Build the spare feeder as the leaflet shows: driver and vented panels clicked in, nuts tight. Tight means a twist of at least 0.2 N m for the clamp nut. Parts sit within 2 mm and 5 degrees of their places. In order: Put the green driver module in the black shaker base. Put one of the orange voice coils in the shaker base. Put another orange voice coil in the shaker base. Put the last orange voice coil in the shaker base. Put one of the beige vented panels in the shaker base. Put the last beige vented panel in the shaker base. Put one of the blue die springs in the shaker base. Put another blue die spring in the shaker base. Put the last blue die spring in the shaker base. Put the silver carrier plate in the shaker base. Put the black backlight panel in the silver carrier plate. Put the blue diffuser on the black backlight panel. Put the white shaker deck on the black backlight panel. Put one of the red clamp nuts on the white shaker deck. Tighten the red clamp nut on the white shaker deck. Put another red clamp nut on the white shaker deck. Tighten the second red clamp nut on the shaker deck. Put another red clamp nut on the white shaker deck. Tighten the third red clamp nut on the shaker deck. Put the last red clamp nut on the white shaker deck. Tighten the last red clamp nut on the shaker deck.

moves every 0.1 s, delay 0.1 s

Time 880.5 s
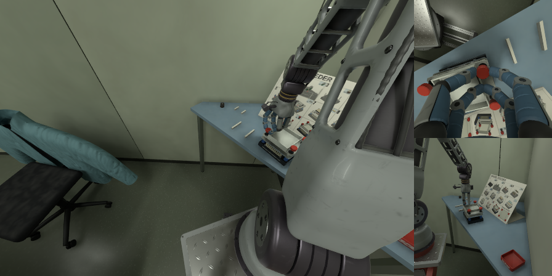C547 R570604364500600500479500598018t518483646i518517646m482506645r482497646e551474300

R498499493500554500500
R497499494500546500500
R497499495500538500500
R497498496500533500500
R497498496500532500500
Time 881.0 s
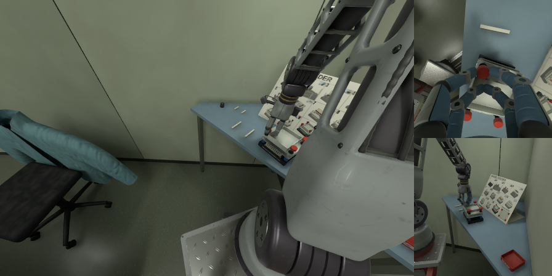C547 R569604361500600500562500578018t518483646i518517646m482506645r482497646e551473298

R497498496500532500500
R497499496500533500500
R496499497500533500500
R495499498500533500500
R495499499500532500500
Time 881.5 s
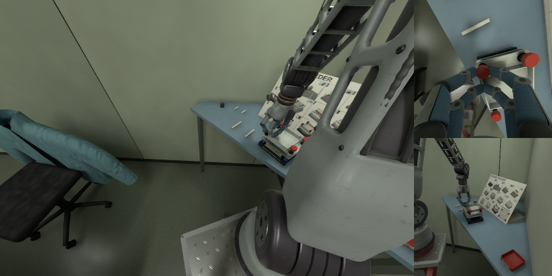C547 R567604359500600500595500530018t518483646i518517646m482506645r482497646e550473296

R495499499500532500500
R495499500500533500500
R495499500500533500500
R495499501500533500500
R495499502501533500500
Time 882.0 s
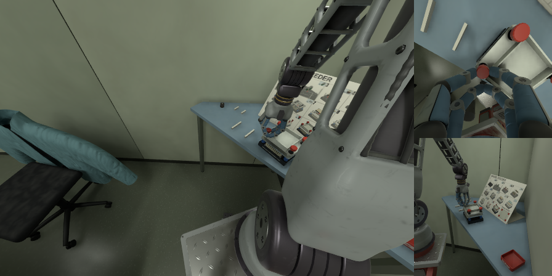C547 R565604359500600500596499473018t517483646i518517646m482506645r482497646e548473296

R496500503501533500500i499467482
R496500503500534500500
R497499505500534500500
R498499505501531500500
R501499505501520500500t503523489i499468483
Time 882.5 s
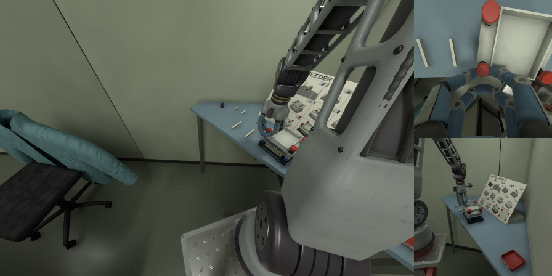C547 R562604360500600499564499423017t516484646i518516646m482506645r482497646e548473297

Ri499470484
R503499501500502500500i498472485
Ri498474486
R503499500500500500500t501518492i499480490m500476487r500524485
R503499499500496500500t500506498i500493497m500491496r500509496
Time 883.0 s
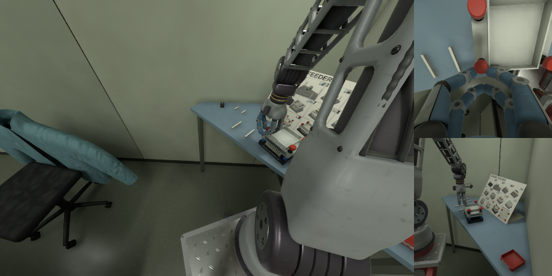C548 R563606358500600500548500412013t518483646i518512645m482506645r482497646e548475294

R504499499500490499500t500499500i500501500m500499500r500500501
R505498497500477499500m500501500r500500499
R506498496500464500500t500501499i500501500r500500499
R506498495500457500500t500501499m500500499r500500499
R506499496500456500500t500499499i500502499m500502499r500498499
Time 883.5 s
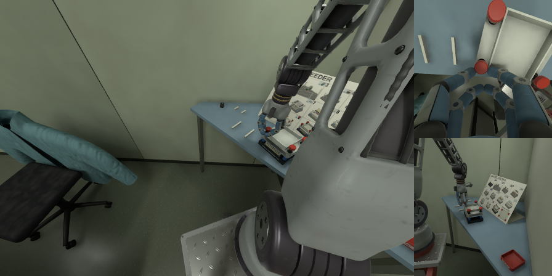C547 R563603360500600500579500439019t518480647i518515645m482508646r482494646e548473296

R507501497501456500500t500494500i500507500m500508500r500492500
R506502499500459500500t501492500i500510500m500514500r500487500
R504501499500473500500t501495501i500510501m500512501r500485501
Rt500499500i500505501m500508501
Rt500502500i500500501r500494500
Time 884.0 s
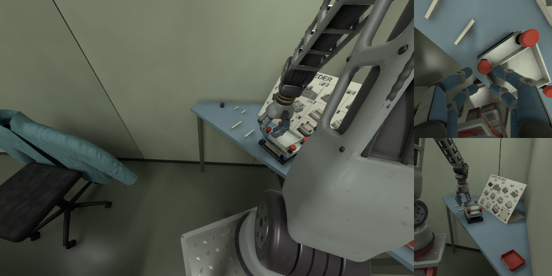C547 R566604359500600500600500499037t518473647i518526646m482521646r482481647e549472296

Rt500503500i500497501
R500500501i500497500m500501500
R500501504
R501502507
hold
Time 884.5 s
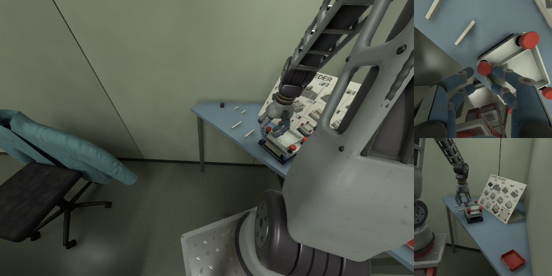C547 R566604360500600500600500498032t518477647i518524646m482523647r482477646e549473296

R501500502
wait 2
Rt500502500i500499500m500498500r500501500
R501500500t500505500i500496500m500495500r500505500
Rt500505500
R501500501t500505500i500496500m500495500r500505500
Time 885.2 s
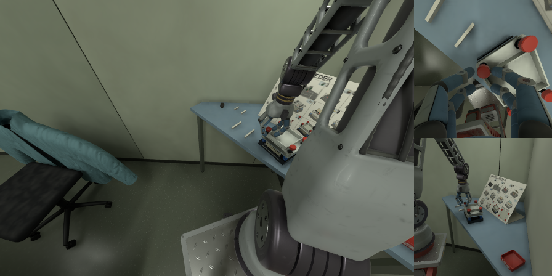C547 R566604361500600500600500498028t518479647i518523646m482522647r482478646e549473297

Rt500505500i500496500m500495500r500505500
Rt500500499i500496500m500495500r500505500
Rt500499499i500501500m500495500r500505500
Ri500501500m500495500r500505500
Rm500495500r500505500
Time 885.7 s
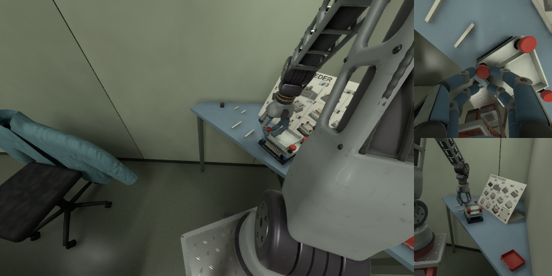C547 R567604361500600500600500498023t518481646i518519647m482514647r482486647e550473298

Rm500495500r500505500
Rt500499500m500495500r500505500
Rm500495500r500505500
Rt500503499i500494498m500495498r500505498
Rt500513496i500481493m500483491r500517491
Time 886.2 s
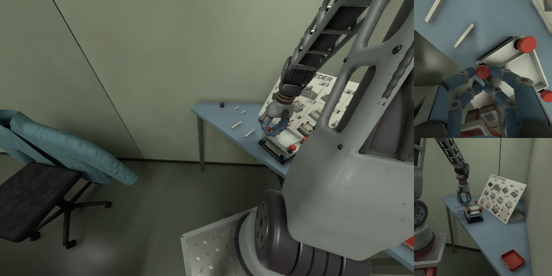C547 R567604361500600500600500498025t518480646i518520647m482507647r482492647e550473298

Rt500521492i500470486m500473483r500527483
Rt500523490i500467483m500470480r500530480
R500500500500502500500m500470480
R498500500500512500500
R496500500500524500500
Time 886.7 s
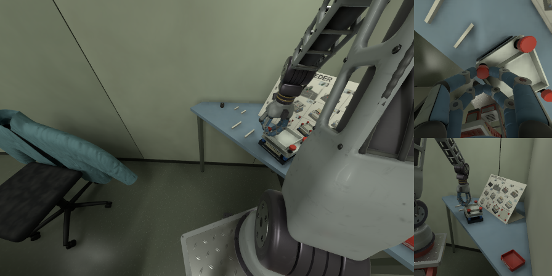C547 R567604361500600500600500496018t518483646i518517646m482505645r482495645e550473298

R495500500500530500500
R496500500500529500500
R497500499499519500500
R498500497499508500500
hold
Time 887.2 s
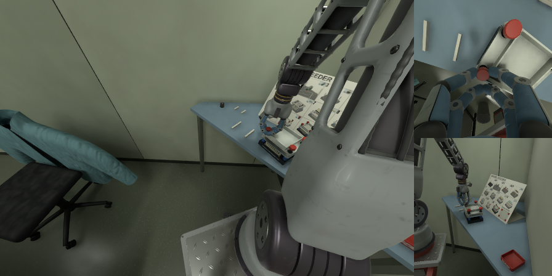C547 R565604362500600500590500456017t518484646i518516646m482505645r482495645e549473298

hold
hold
Ri500470485m500472482r500528482
R499499496499497500500t500510496i500485494m500485493r500515493
R500498496499491500500t500499500i500499500m500499500r500501500
R502499496500474500500i500501500m500501500r500499500
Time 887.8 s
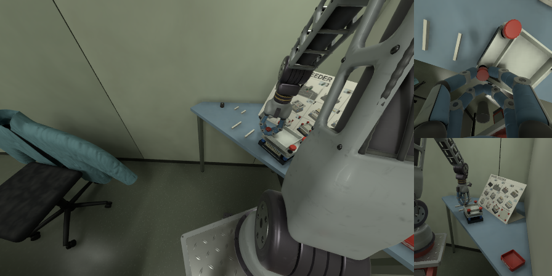C547 R565604362500600500591500459018t518483646i518517646m482505646r482495646e549473298

R504500495500462500500
R504501496500471500500t500500499i500500499m500500499r500500499
R502501499500488500500t500499499i500500499m500501499r500499499
R500500500t500496500i500504500m500505500r500495500
Rt500492500i500508500m500512500r500488500
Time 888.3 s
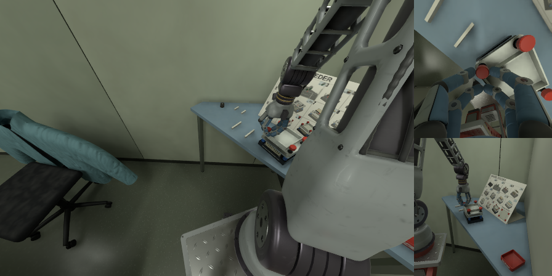C547 R566604361500600500600500498024t518480646i518519646m482508645r482492645e549473297

Rt500493501m500514501r500486501
Rt500497501i500503501m500511501r500489501
Rt500501501i500499501m500499501r500501501
R500500499t500505500i500496500r500504500
Rt500506500i500495500r500505500
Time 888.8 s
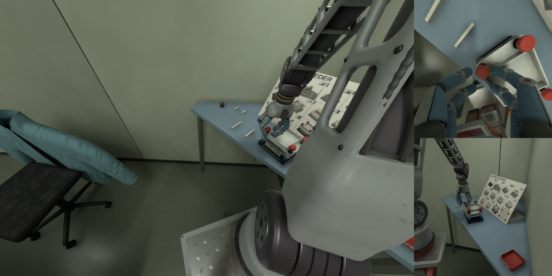C547 R566604361500600500600500498035t518474647i518525647m482519647r482481647e549473297

Rt500506500i500495500m500495500r500505500
Rt500505500i500495500m500495500r500504500
Rt500505500i500495500m500495500r500505500
Rt500506500i500495500m500494500r500505500
Rt500501500i500499500m500494500r500505500
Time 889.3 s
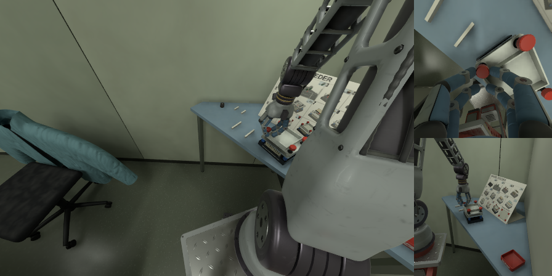C547 R566604360500600500600500498021t518482647i518519647m482512647r482488647e549473297

Rm500494499r500505500
Rm500495500r500505500
Rt500503499i500498499m500499500r500503500
Rt500512496i500485495m500488494r500512494
R499501500500502500500t500521491i500473488m500476485r500524486
R498500500500513500500t500526487i500465481m500468478r500530479
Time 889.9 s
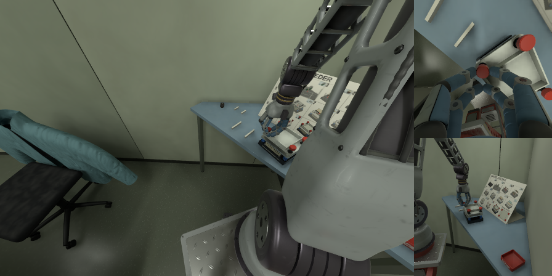C547 R566604360500600500600500498019t518483647i518518647m482506647r482494646e549473297

R496500501500524500500m500469479r500530480
R496500502500530500500m500470480
R496500501500529500500r500529481
R497500500500519500500
R499500500500508500500
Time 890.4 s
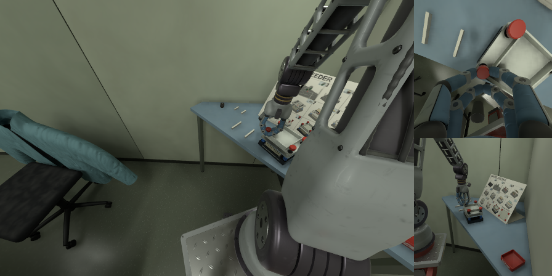C547 R564604361500600500592500461018t517484647i518517646m482505645r482495645e549473297

hold
hold
R499499501500508500500
R499499501500515500500
R498500502500517500500
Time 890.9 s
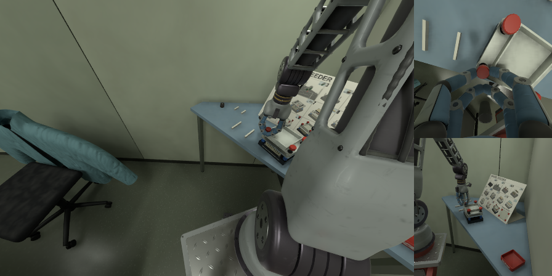C547 R564604361500600500588500452018t516484647i518518646m482505645r482495645e548473297

R498500502500516500500t503525488i499466482
R499500502500511500500i498465482
Rt503524488i498465481
R501500502500502500500i498465481
Ri498465481
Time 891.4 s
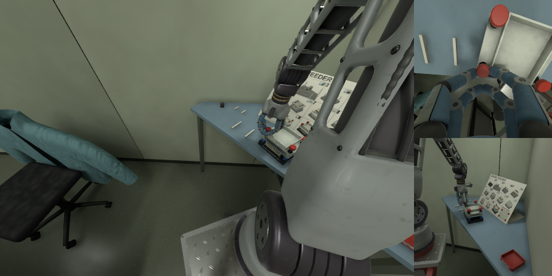C547 R563604361500600500576500435018t516484646i518518646m482505645r482495645e548473298

Ri498465481
Rt502519492i498473488m500476486r500523487
Rt501506498i499490497m500491496r500508496
Rt500499500i500500501m500500501r500500501
Ri500501500m500501500r500499500
Rt500500499
Rt500498499i500502499m500504499r500497499
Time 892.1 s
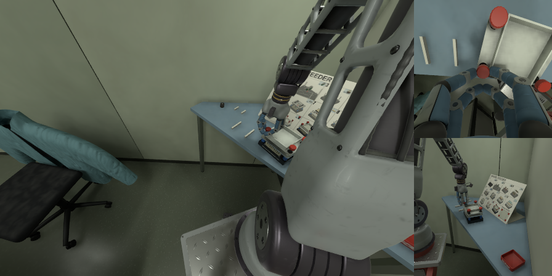C547 R563604362500600500575500434021t516482647i518519647m482506647r482493646e548473298

R500500500t501496500i500504500m500506500r500494500
Rt501493501i500507500m500513501r500487501
Rt501490501i500509500m500517501r500484501
Rt501489500i500511500m500517501r500483501
Rt501493500m500512500
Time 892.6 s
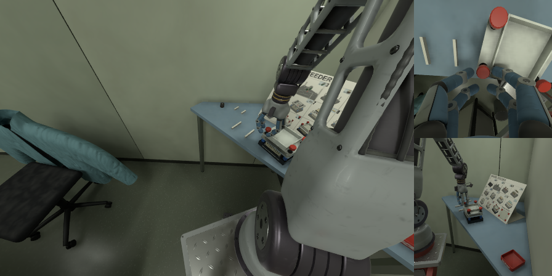C547 R563604362500600500575500434035t517475647i518525647m482518647r482482646e548473298

Rt501498500i500503500
hold
Rt500502500i500498500
R500498499
R500487497
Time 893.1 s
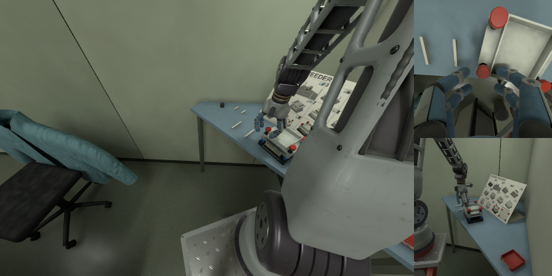C547 R563604362500600500575500434046t518470647i518531647m482529647r482471647e548473298

R500475494
R498464486
R495458480
R493456477
R492461479
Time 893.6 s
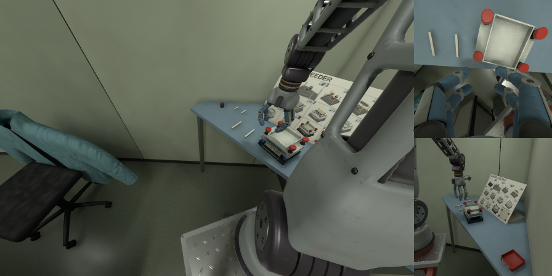C547 R562587355500600500575500434044t518470647i518530647m482530647r482471647e545469284

R493472481
R495484485
R498493491
hold
hold
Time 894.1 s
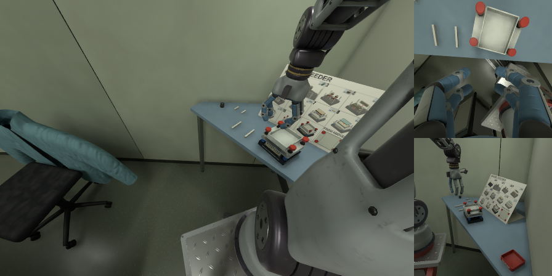C547 R560577347500600500575500434044t518470647i518530647m482530647r482471647e541467268

hold
hold
hold
hold
hold
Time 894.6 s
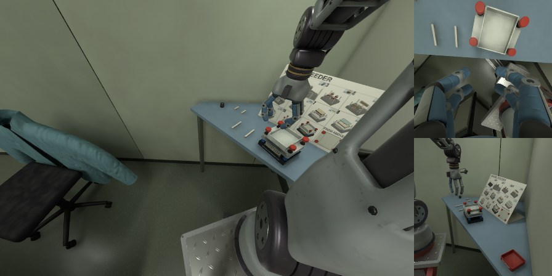C547 R560577347500600500575500434044t518470647i518530647m482530647r482471647e541467268

hold
hold
hold
hold
hold
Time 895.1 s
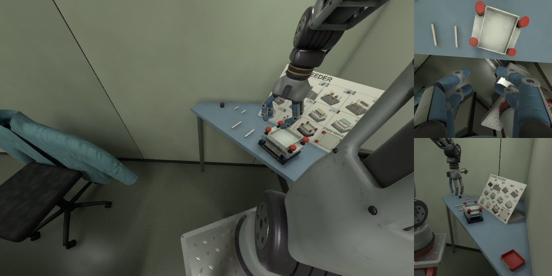C547 R560577347500600500575500434044t518470647i518530647m482530647r482471647e541467268

done
